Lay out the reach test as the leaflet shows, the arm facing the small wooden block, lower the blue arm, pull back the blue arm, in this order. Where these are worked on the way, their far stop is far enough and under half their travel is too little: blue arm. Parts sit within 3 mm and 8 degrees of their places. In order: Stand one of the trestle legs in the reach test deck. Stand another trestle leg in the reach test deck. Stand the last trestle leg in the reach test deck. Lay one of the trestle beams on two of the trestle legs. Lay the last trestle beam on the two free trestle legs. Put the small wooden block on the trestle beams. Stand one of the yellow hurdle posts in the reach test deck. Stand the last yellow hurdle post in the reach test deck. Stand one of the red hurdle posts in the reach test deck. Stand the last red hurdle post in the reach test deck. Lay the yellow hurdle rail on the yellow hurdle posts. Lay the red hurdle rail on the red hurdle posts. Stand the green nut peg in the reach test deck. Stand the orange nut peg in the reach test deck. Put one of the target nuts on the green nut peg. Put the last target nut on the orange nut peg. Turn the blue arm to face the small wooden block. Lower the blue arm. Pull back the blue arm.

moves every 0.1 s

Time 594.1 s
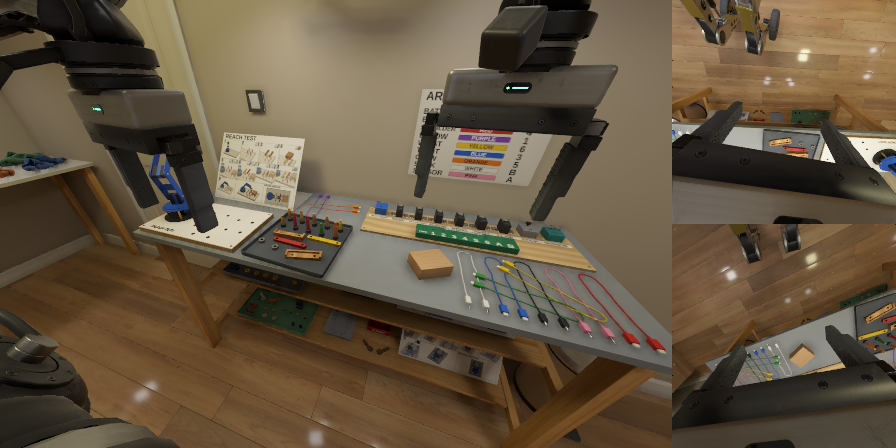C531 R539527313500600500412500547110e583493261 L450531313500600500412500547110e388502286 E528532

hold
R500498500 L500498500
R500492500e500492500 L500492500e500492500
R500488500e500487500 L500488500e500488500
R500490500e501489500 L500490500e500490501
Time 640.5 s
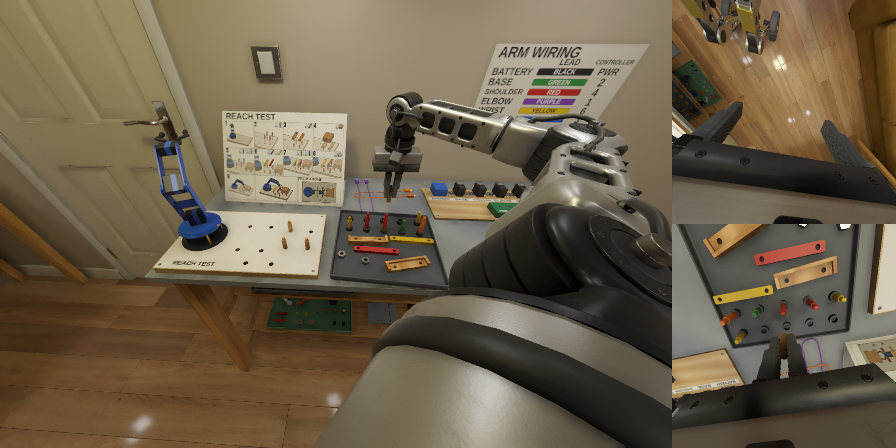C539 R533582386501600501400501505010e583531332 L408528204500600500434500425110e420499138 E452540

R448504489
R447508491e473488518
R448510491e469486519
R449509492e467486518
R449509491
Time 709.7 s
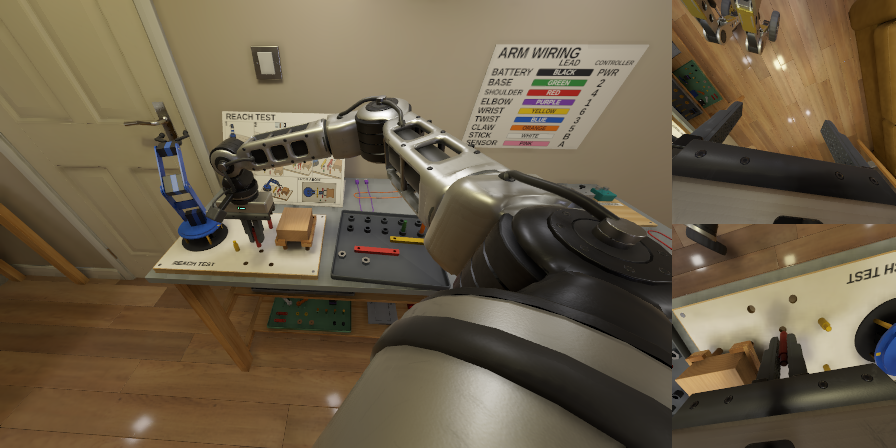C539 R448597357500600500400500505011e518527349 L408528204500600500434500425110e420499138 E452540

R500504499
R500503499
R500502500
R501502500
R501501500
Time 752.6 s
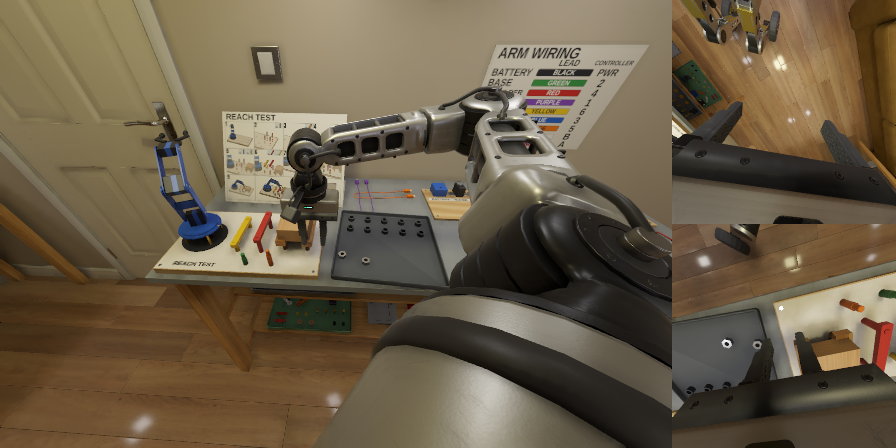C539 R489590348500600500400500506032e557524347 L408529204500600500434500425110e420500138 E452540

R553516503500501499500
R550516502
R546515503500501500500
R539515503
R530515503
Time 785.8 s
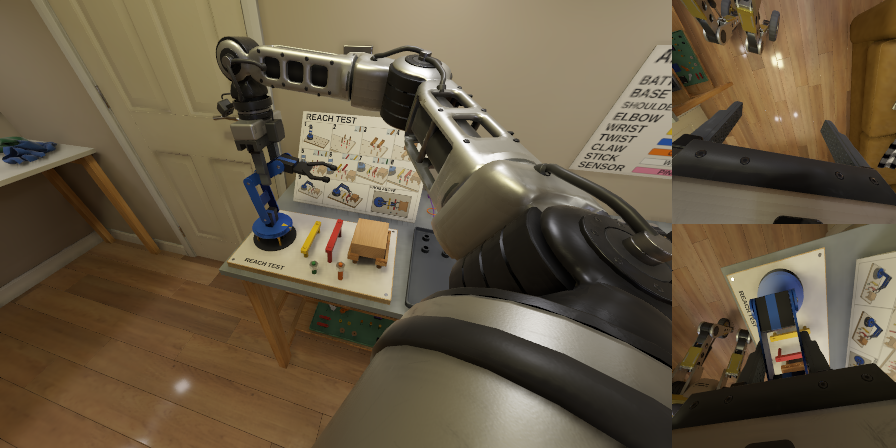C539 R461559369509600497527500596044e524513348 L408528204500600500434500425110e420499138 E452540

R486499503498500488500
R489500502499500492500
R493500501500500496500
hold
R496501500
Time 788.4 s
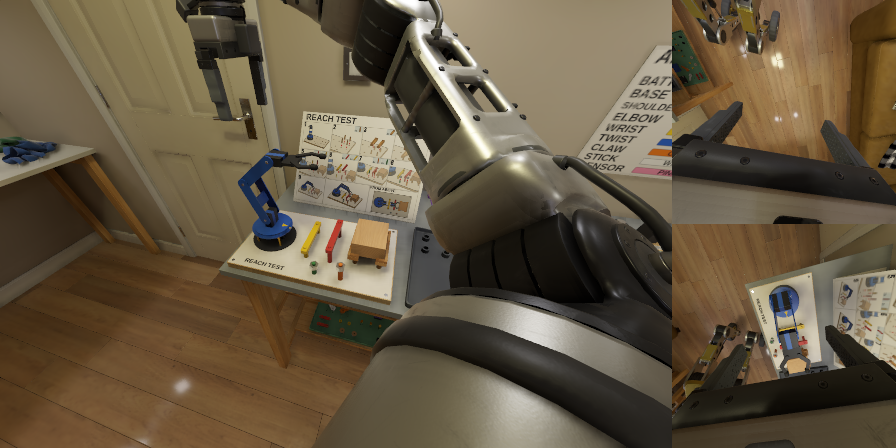C539 R456525371500600500527500596110e515497340 L408528204500600500434500425110e420499138 E452540

hold
hold
hold
hold
hold
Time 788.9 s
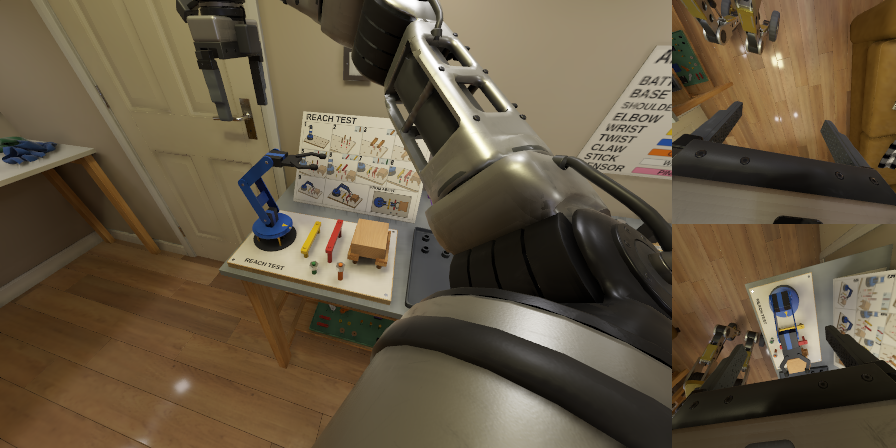C539 R456525371500600500527500596110e515497340 L408528204500600500434500425110e420499138 E452540

done
